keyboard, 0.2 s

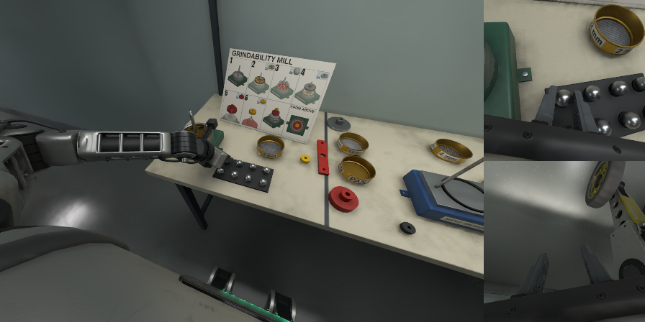R 328 784 -134, -4 98 20, -98 0 -19, 50. L -56 437 391, 41 77 49, 77 0 -64, 24. Base. Camera 1272, 0 76 65, 100 0 0

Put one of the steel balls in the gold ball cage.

L> a4 r22 w4 k1 q4 x7
